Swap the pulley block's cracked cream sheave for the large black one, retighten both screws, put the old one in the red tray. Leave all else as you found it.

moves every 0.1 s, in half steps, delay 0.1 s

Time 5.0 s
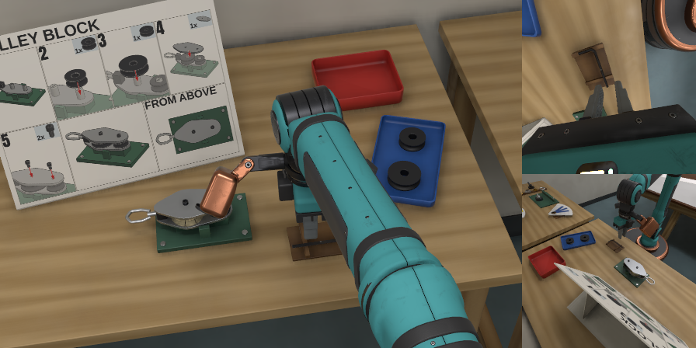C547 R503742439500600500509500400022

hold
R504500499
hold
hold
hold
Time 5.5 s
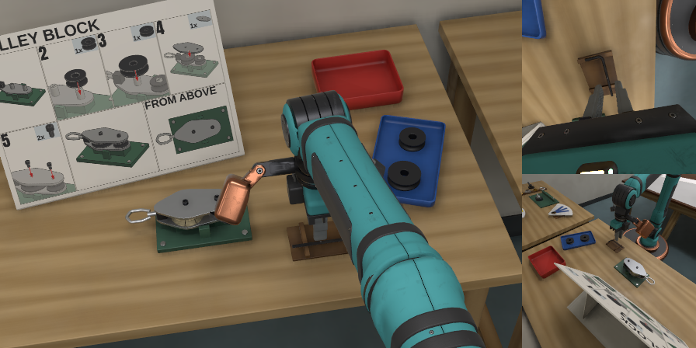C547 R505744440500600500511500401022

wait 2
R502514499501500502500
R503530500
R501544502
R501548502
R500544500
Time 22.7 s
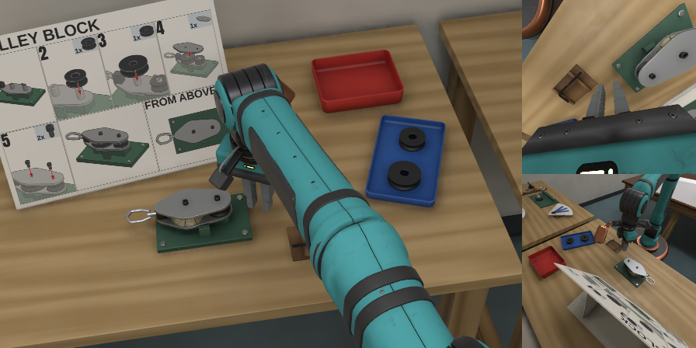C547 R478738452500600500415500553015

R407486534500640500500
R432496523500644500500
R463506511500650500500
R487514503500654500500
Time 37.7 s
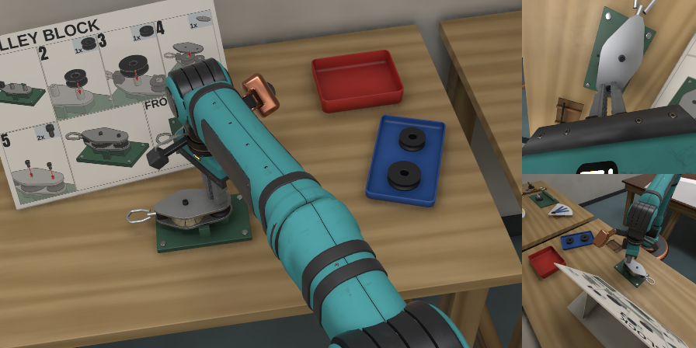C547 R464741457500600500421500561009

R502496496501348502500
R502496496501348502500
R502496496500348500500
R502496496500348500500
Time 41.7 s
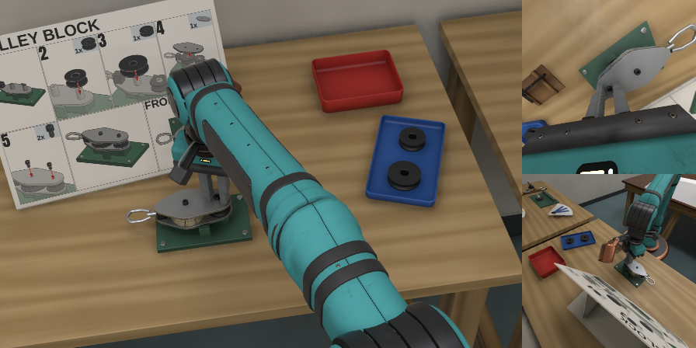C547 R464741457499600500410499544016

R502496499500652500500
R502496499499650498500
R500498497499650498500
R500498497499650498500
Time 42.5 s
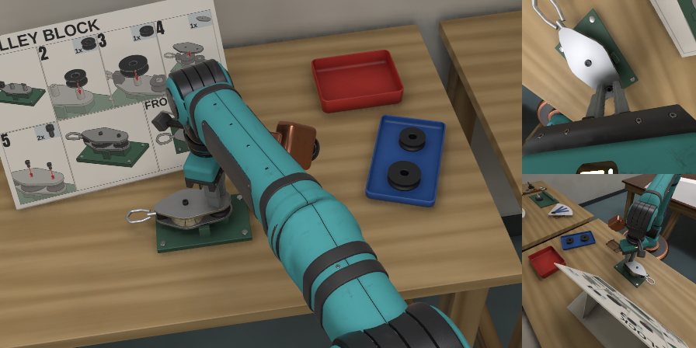C547 R464741457500600501541499591016

hold
hold
hold
hold
R502498496500456500484
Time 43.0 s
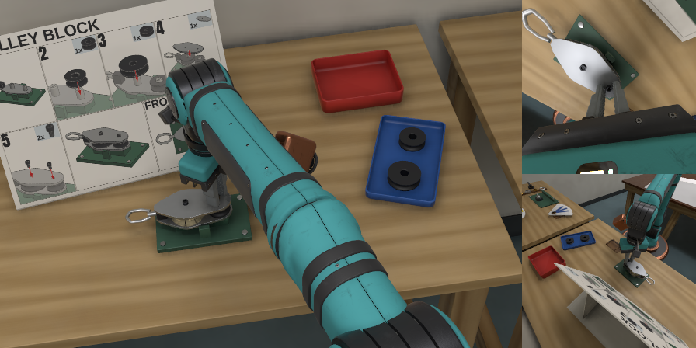C547 R464741457500600500547500588016

R502498496500410500500
R502498496500372500500
R500496497500356500500
R500496497500350500500
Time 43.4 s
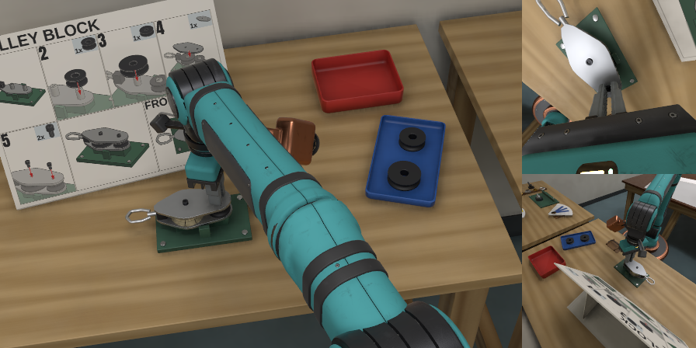C547 R464741457500600500505500600009

R500496497500348500500
R502496496500348500500
R502496496501348502500
R502496496501348502500
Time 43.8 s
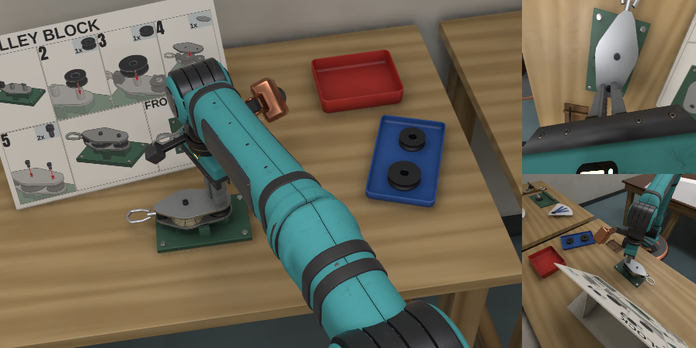C547 R464741457500600500431500572009

R502496496501348502500
R502496496500348500500
R502496496500348500500
R502496496500348500500
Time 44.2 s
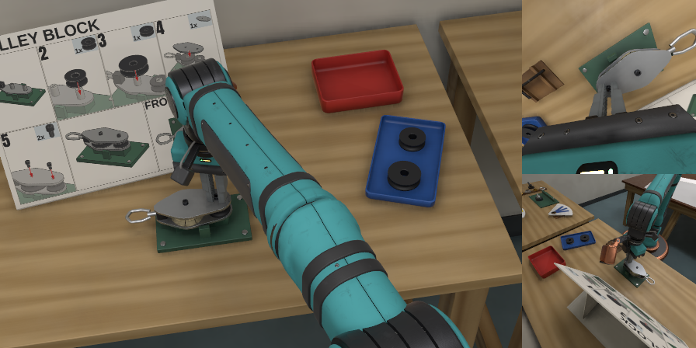C547 R464741457500600500400500499009

R502496496498348501500
R502496496498348501500
R502496496498348501500
R502496496500348500500
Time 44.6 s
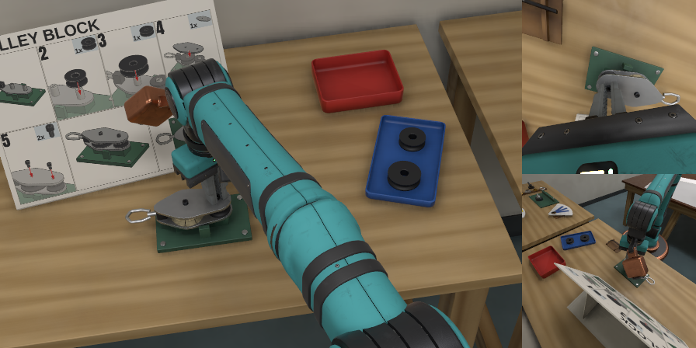C547 R464741457500600501432500426009

R502496496500348500500
R502496496499348498500
R503496498499348498500
R503496498499348498500
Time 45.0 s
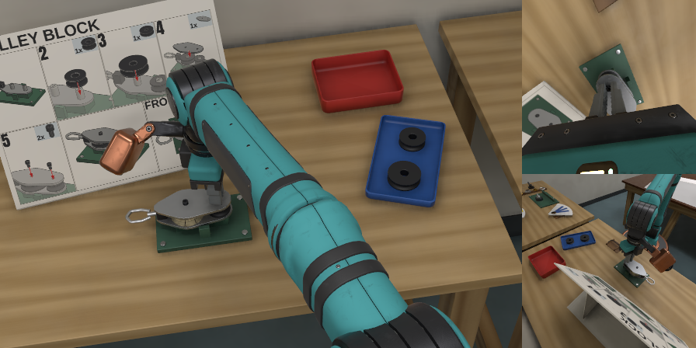C547 R464741457500600501508501400009

R503496498499350498500
R503496498499350498500
R503496498499350498500
R503496498500348497500
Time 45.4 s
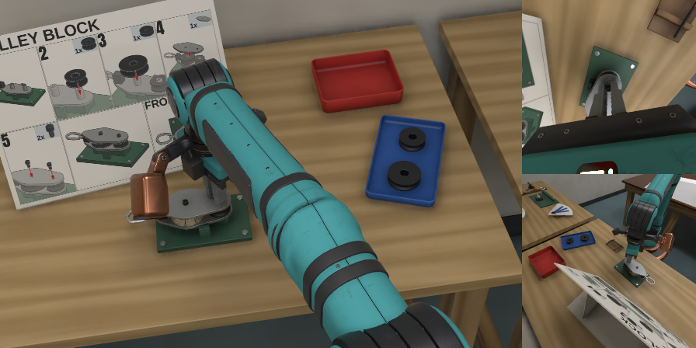C547 R464741457499600500578501437009

R503496498502348499500
R503496498502376499500
R503496498502422499514
R503496498500492497507
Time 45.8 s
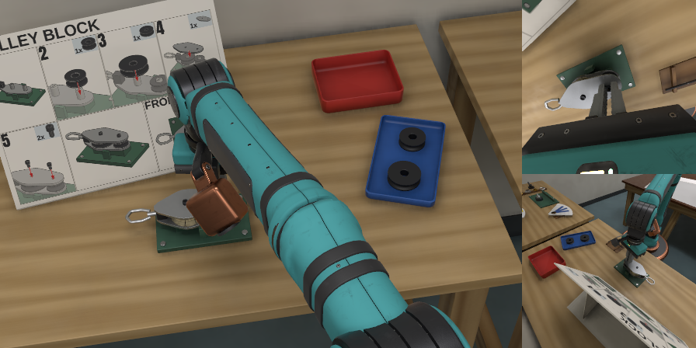C547 R464741457499600500600501508009

R500496497500560497500
R500498497499610498500
R499498498500638500500
R502498499501648502500
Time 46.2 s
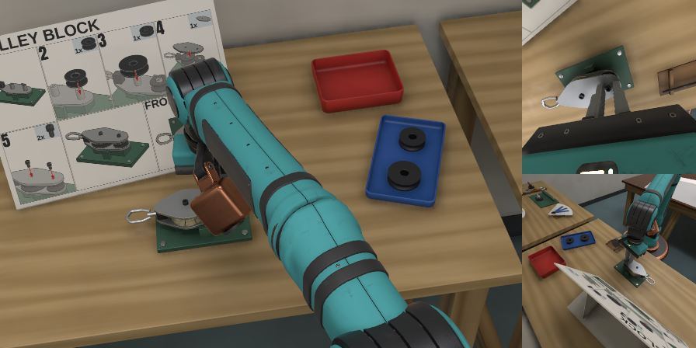C547 R464741457500600500598500480016

R502498499501650502500
R500498497501650502500
R502496496501652502500
R500496497501652502500
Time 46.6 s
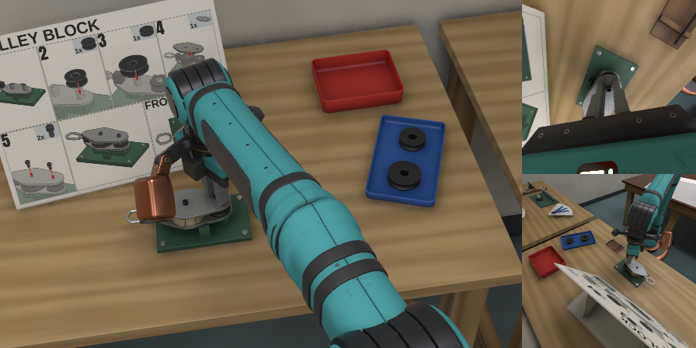C547 R464741457500600500554500416016

R503496498501652502500
R502498499501650502500
R502498499501650502500
R500498497501650502500
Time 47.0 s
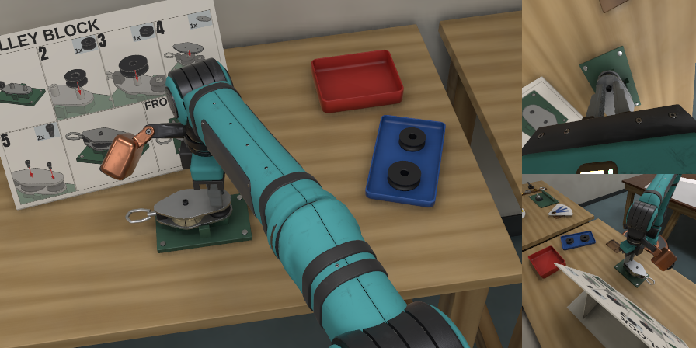C547 R464741457500600500475500403016

R500496497501652502500
R500496497500652500500
R500496497500652500500
R500498497500650500500
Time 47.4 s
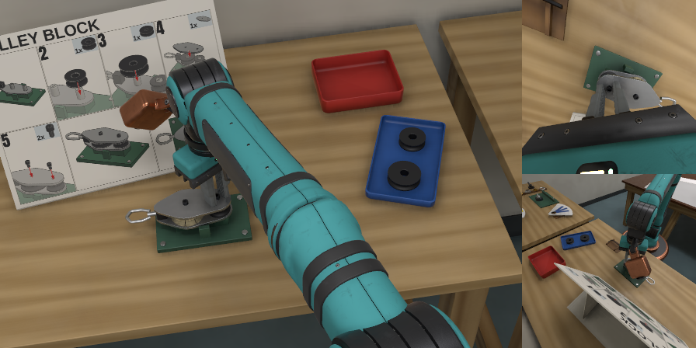C547 R464741457500600500412500452016

R500498497500650500500
R503498498502650499500
R502498499502652499500
R502496499502652499500
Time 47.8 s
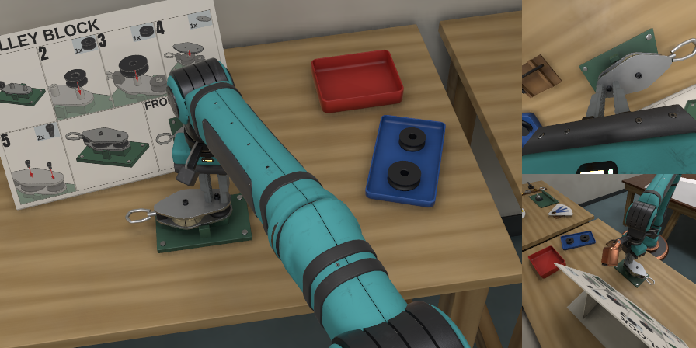C547 R464741457499600500405500530016

R500496497500652500500
R500496497500650500500
R500498497500650500500
R500498497500650500500
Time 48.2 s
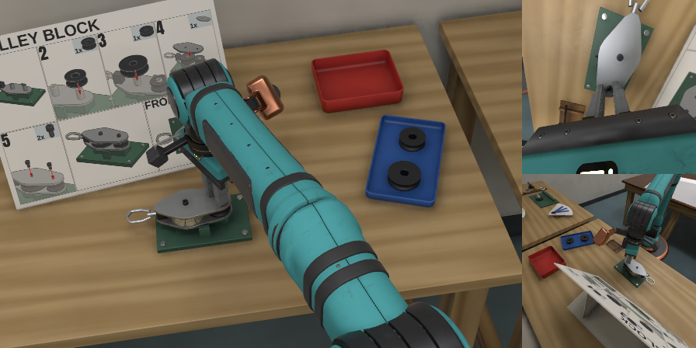C547 R464741457499600500457499590016

R500498497500652500500
R503496498498652501500
R502496499498652501500
R502498499498644501500
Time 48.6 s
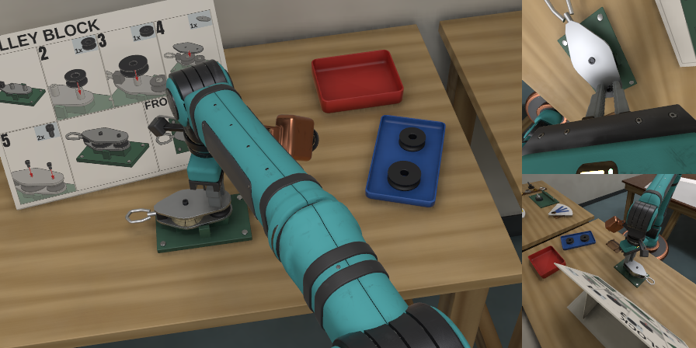C547 R464741457500600501536499593016

R502498499497606500500
R500498497497554500484
R500496497500480500500
R500496497500418500500
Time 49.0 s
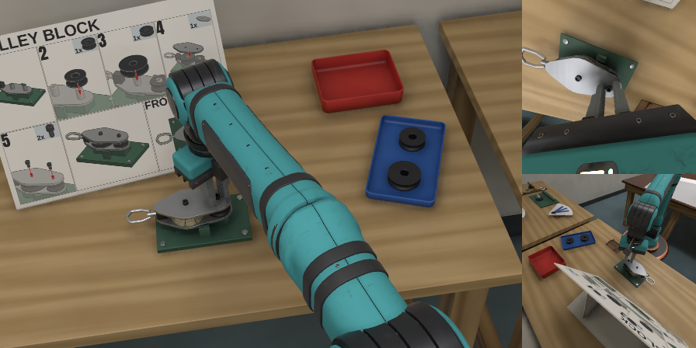C547 R464741457500600500579500561009

R502496499500376500500
R502496499500356500500
R503496498500350500500
R500496497501348502500
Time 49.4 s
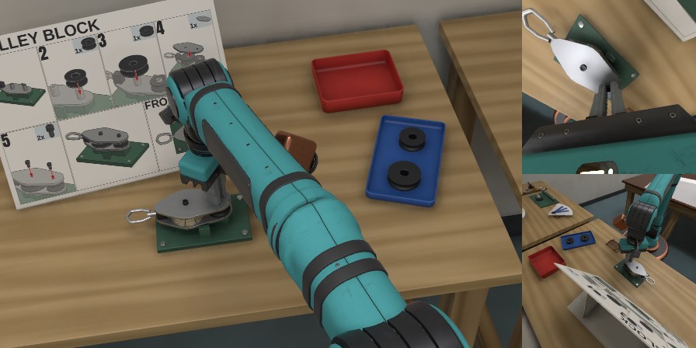C547 R464741457500600500528500596008

R500496497503350500500
R500496497503350500500
R502496496503350500500
R502496496501348502500
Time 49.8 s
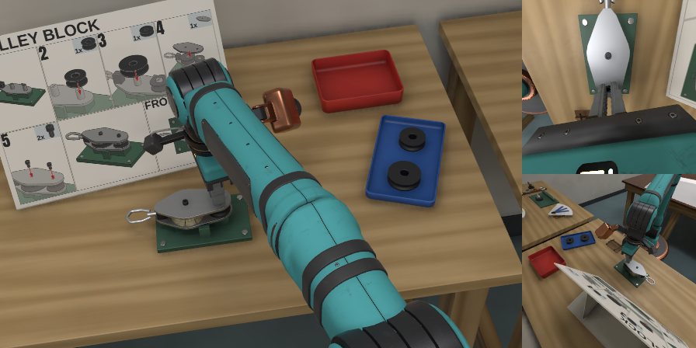C547 R464741457500600500450500587008

R502496496500348500500
R502496496500348500500
R502496496500350500500
R502496496500350500500
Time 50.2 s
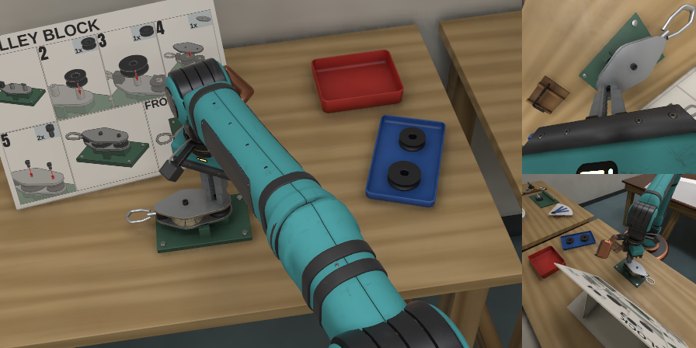C547 R464741457500600500403500522008

R502496496500350500500
R502496496498348501500
R502496496498348501500
R502496496498348501500
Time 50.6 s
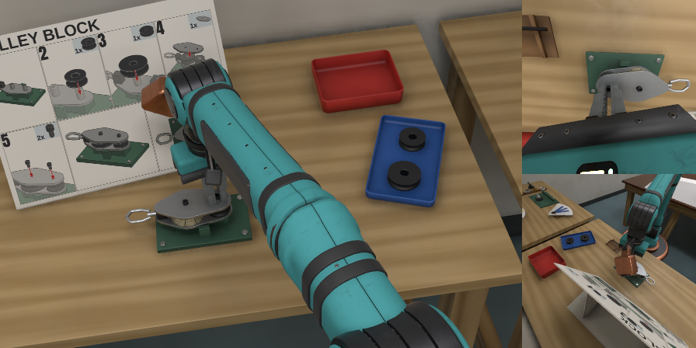C547 R464741457500600501417501445008

R502496496498350501500
R502496496500350500500
R502496496500350500500
R503496498499348498500
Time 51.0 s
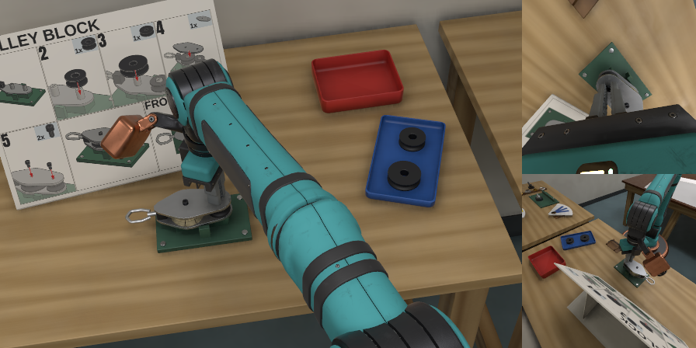C547 R464741457500600501483501401008

R503496498499348498500
R503496498499348498500
R503496498499350498500
R503496498499350498500
